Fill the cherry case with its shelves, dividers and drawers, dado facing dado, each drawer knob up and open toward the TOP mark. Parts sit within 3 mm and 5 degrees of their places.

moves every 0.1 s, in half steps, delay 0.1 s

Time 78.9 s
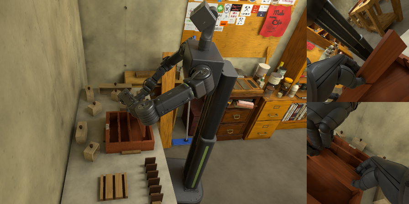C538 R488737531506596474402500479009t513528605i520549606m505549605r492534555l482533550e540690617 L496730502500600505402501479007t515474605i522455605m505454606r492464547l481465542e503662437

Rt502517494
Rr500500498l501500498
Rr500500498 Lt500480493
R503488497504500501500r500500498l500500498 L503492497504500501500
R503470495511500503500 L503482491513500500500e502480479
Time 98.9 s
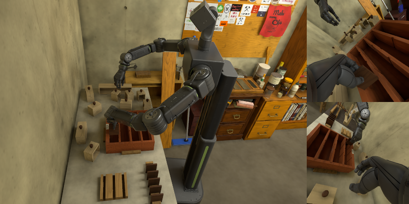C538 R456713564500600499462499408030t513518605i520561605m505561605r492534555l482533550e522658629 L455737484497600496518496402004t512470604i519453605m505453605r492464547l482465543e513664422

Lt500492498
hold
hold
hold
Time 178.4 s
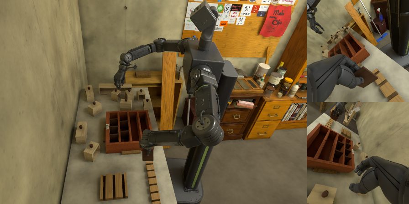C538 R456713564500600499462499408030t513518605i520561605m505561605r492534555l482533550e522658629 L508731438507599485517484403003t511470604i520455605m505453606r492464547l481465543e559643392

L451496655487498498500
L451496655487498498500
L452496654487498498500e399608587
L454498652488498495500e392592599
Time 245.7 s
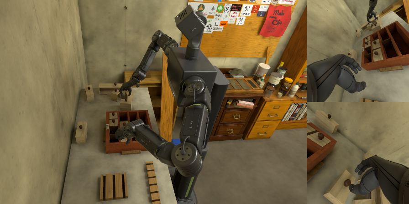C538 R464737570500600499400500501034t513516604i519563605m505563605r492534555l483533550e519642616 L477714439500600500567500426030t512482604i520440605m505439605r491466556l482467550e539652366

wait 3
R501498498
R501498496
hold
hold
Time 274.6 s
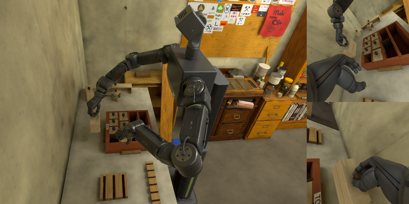C538 R432719489500600498433498426007t513529603i520549605m504549604r491536547l482535543e479668577 L477714438500600500567500426030t512482604i520440605m505439605r491466556l482467550e539652365

R655498495
R655498495i497490496
R655500493499502498500
R651500496499504498500e533538507
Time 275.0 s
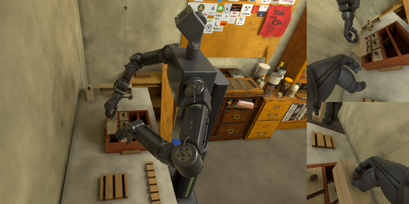C538 R455718488500600497432498427007t513529603i520549605m504548604r491536547l482535543e484671581 L477714438500600500567500426030t512482604i520440605m505439605r491466556l482467550e539652365

R643500497e531538499
R629500497498504499500e529538493
R606514497
R580528497
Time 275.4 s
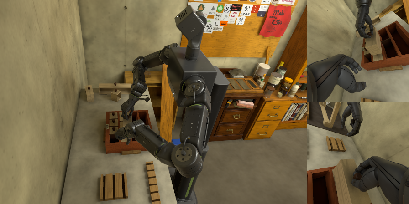C538 R478718488500600496430497428007t513529603i519549605m504548604r491536547l482535543e490678582 L477714438500600500567500426030t512482604i520440605m505439605r491466556l482467550e539652365

R550540500499500498500
R525540501
R509530502
hold
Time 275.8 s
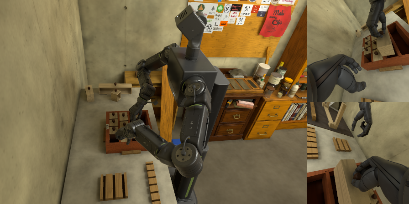C538 R489724487501600495430497429007t513529603i519549605m504548604r491536547l482535543e495683581 L477714438500600500567500426030t512482604i520440605m505439605r491466556l482467550e539652365

hold
hold
R502498501
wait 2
R502500501499494498500
R501504502497488497500
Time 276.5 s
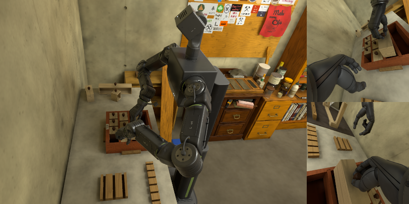C538 R489726487501600495430498429007t513529603i519549605m504548604r491536547l482535543e495684581 L477714438500600500567500426030t512482604i520440605m505439605r491466556l482467550e539652365

R501504504497486497500
R501504504497488497500
Rt501516494
hold
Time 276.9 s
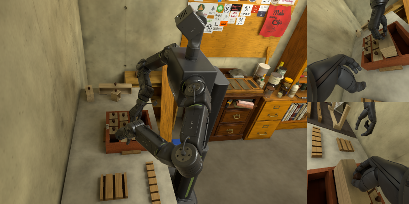C538 R489727487503600494435498424007t513529603i519549605m504548604r491536547l482535543e495682583 L477714438500600500567500426030t512482604i520440605m505439605r491466556l482467550e539652365

hold
hold
hold
R502502499
hold
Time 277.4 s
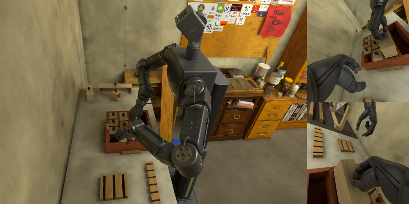C538 R489727487504600494436498423007t513529603i519549605m504548604r491536547l482535543e495682583 L477714438500600500567500426030t512482604i520440605m505439605r491466556l482467550e539652365

R502504501
R502504501
R502506501
R502506501
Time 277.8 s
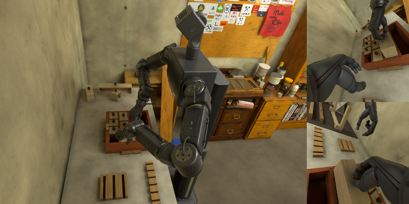C538 R489728487504600494436498423007t513529603i519549605m504548604r491536547l482535543e495682583 L477714438500600500567500426030t512482604i520440605m505439605r491466556l482467550e539652365

R502506501
R502506501
R502506501
hold
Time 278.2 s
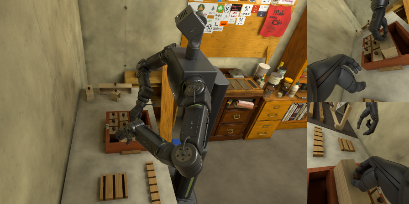C538 R489729487504600494436498423007t513529603i519549605m504548604r491536547l482535543e496683583 L477714438500600500567500426030t512482604i520440605m505439605r491466556l482467550e539652365

Rt500516494m501495498
hold
hold
R501510502
R502522501
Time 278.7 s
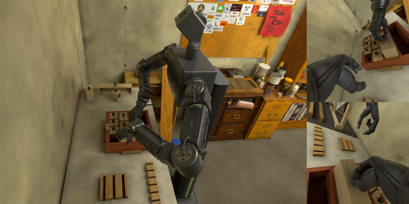C538 R489730487504600494436498423007t513529603i519549605m505548604r491536547l482535543e496683583 L477714438500600500567500426030t512482604i520440605m505439605r491466556l482467550e539652365

R502538501
R502548501
R502556501
R502556501e511512495
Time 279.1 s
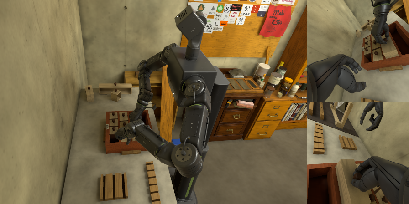C538 R489736487504600494436498423007t513529603i519549605m505548604r491536547l482535543e497684583 L477714438500600500567500426030t512482604i520440605m505439605r491466556l482467550e539652365

R502552501e508510493
R502546501t500512496i499492497m500496498e507510494
R502536501t500504499i500497499m500499499
R502526501t500499500i500501500m500501500
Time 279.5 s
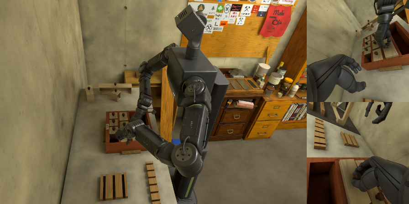C538 R489745487504600494436498423008t513529604i520549605m505548604r491536547l482535543e499686582 L477714438500600500567500426030t512482604i520440605m505439605r491466556l482467550e539652366

Rt500499500i500502500
Rt500498500i499502500m500502500
Rt500497500i499503500m500503500
Rt500493500i500507500m500508500r500499501l500499501
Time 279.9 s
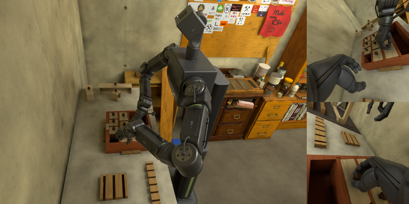C538 R489747487504600494436498423010t513528603i520551605m505549604r491536547l482535543e500687582 L477714438500600500567500426030t512482604i520440605m505439605r491466556l482467550e539652365

Rt500486501i500513500m501515501r500500503
Rt500484501i500514500m501515501r500499504l500498504
R502502501500502500500t500485501i500511500m501513501l500499503
Rt500488501i500502501m500509501r500498505l501499505
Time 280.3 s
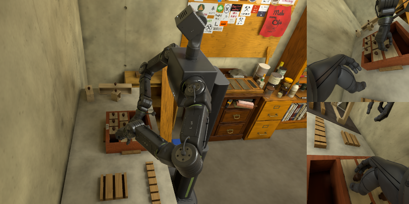C538 R489747487504600494436498423034t513517604i519564605m505563604r491535550l481534545e500687581 L477714438500600500567500426030t512482604i520440605m505439605r491466556l482467550e539652365

Rt500491501i500497501
R501504504t500499501i500499501m500501501r500499504l501499503
R501488504t500511499i500498499m500496500r500500501l500500501
R500460506t501520497i500495499m500492499r500500498l500500498
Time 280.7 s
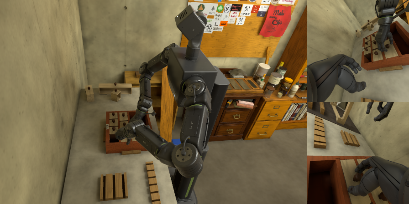C538 R489747487504600494435498424042t513512605i519564606m505568605r491534555l482533549e500687581 L477714438500600500567500426030t512482604i520440605m505439605r491466556l482467550e539652365

R492432523500506500500t502524494i499491498m500489497
R481418556500516500500t500495501i500500501m500498501r500500501l500500501
R466430596502528501500i501503501r500500502l500500501e512434580
R452456631503538503500e531420595
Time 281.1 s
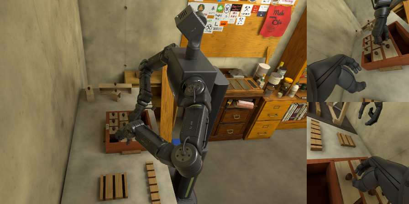C538 R487737492504600494431498427021t514527603i519560605m505560604r492534554l482533549e499684585 L477714438500600500567500426030t512482604i520440605m505439605r491466556l482467550e539652365

R442480653505544503500r500500501l500500501e543410600
R438492663505548503500e554406595
R437496665504550501500e552402582
R437496665504550501500
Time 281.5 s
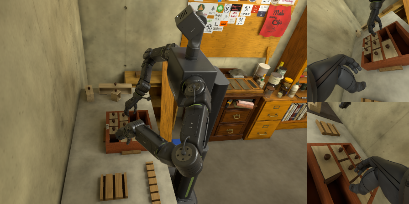C538 R476733520501600495414499450033t513517605i520562606m505562606r492534555l482533550e508666605 L477714439500600500567500426030t512482604i520440605m505439605r491466556l482467550e539652365

R437496665507550502500
R437494665507550502500l501500500
R437496665504548501500
R437498665504548501500
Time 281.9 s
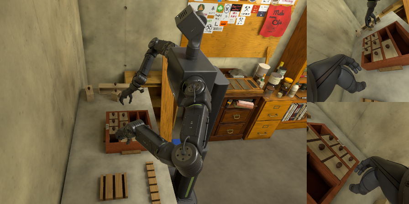C538 R466733545500600498404500473033t513516605i520562606m505562606r492534556l482533550e514654612 L477714438500600500567500426030t512482604i520440605m505439605r491466556l482467550e539652366

R437498665502550501500
R439500665502550501500
R439502665502550501500
R438502663502550499500
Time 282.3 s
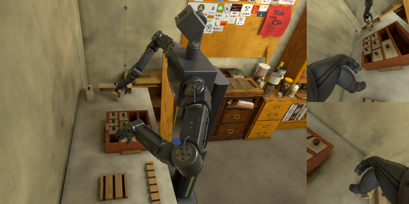C538 R456733572500600499400500501033t513516605i520562606m505562606r492534556l482533550e519643616 L477714439500600500567500426030t512482604i520440605m505439605r491466556l482467550e539652365

R436502663502550499500
R438502663501550502500
R439502658502548501500
R442502653502546501500
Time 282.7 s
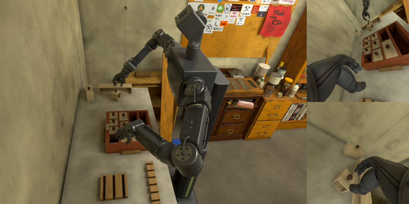C538 R445733600500600499405500530033t513516605i520562606m505562606r492534556l482533550e520640616 L477714439500600500567500426030t512482604i520440605m505439605r491466556l482467550e539652365

R451508628502538501500
R466518590502528501500
R483524549502516501500
R494518521
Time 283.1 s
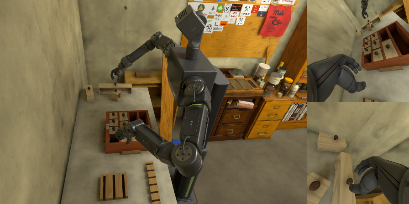C538 R437735621499600499413500549033t513516605i520562606m505562606r492534556l482533550e517644615 L477714439500600500567500426030t512482604i520440605m505439605r491466556l482467550e539652366

hold
hold
R503500497500500500500
hold
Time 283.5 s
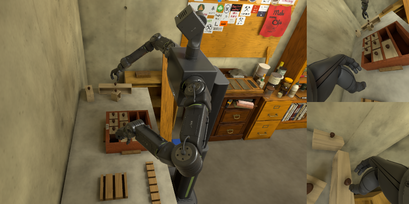C538 R436737622499600500414499551033t513516605i520562606m505562606r492534556l482533550e516647614 L477714439500600500567500426030t512482604i520440605m505439605r491466556l482467550e539652366

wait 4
R501498498
hold
R501498498
hold
R503498497
hold
hold
R502516499
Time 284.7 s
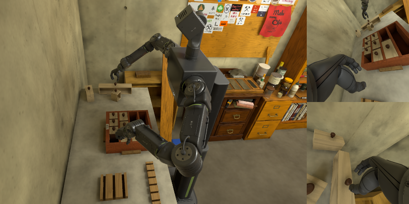C538 R436737622499600499414500551033t513516605i520562606m505562606r492534556l482533550e516647614 L477714439500600500567500426030t512482604i520440605m505439605r491466556l482467550e539652366

R502534499
R502546499
R502546499t500503500i500496500m500496500e481530487
R502542499t500509500i500490500m500491500
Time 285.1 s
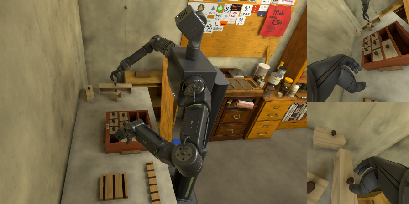C538 R436742622499600499414500551033t513516605i520562606m505562606r492534556l482533550e515650613 L477714439500600500567500426030t512482604i520440605m505439605r491466556l482467550e539652366

R503534497t500512500i500487500m500488500
R503522497t500504499i499497499m500497499
Rt501511497i499494498m500494497r500500498l500500499
Rt502518493i498491496m499491495l500500498
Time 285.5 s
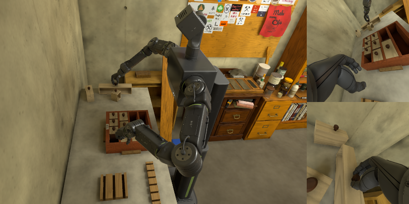C538 R436748622499600499414500551015t513525605i520552606m505554606r492534556l482533550e513654612 L477714439500600500567500426030t512482604i520440605m505439605r491466556l482467550e539652366

Rt502522491i498488496m499488495r500500497
Rt502519493l501500498
Rt500510497i499494499m500494498r500500498l501500498
Rr500500498
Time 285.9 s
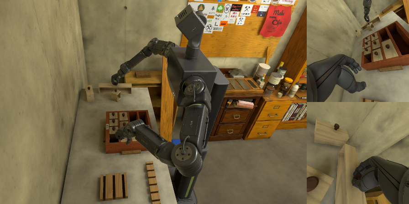C538 R436749622499600499414500551008t513530603i519550604m505551604r492534553l482533548e512654611 L477714439500600500567500426030t512482604i520440605m505439605r491466556l482467550e539652365

Rr500500498l500500498
Rt500511496r500500498l500500498
hold
Ri499495498r500500498l500501498
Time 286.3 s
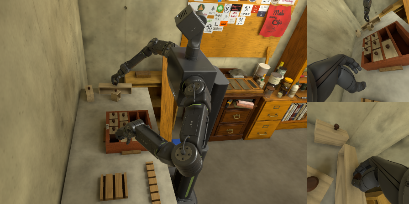C538 R436749622499600499414500551008t513530603i519549605m505551605r492533549l482533544e512654611 L477714439500600500567500426030t512482604i520440605m505439605r491466556l482467550e539652365

hold
hold
Rr500501499l500501499
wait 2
R504486499
R504474499t500511496r500501499
R504458499
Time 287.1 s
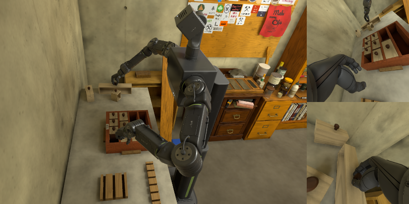C538 R436749622499600499414500551008t513530603i519549605m505551605r492534548l482535543e513654612 L477714439500600500567500426030t512482604i520440605m505439605r491466556l482467550e539652365

R503444497
R502430499
R502416499t500513495i499494497m500492496r499501500
R502410499t500515494i499493497m500491496
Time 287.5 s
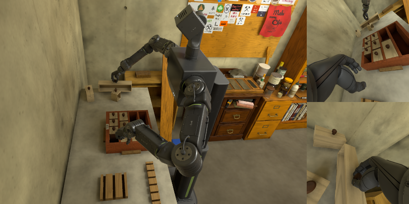C538 R436741622499600500414499551008t513530603i519549605m505551605r492535547l482535543e515648614 L477714439500600500567500426030t512482604i520440605m505439605r491466556l482467550e539652365

R503410497t501517493i499492497m500490495
R503418497
R503430497t501518493i499491497m500489495
R501444498
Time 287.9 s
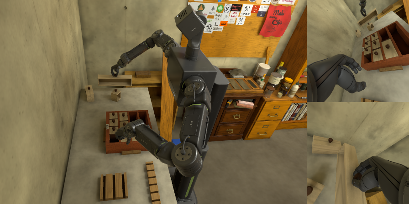C538 R436726622499600500414499551007t513530603i520549604m505551605r491536547l482535543e519640616 L477714439500600500567500426030t512482604i520440605m505439605r491466556l482467550e539652366

R501458498
R501474498
R502486499
hold
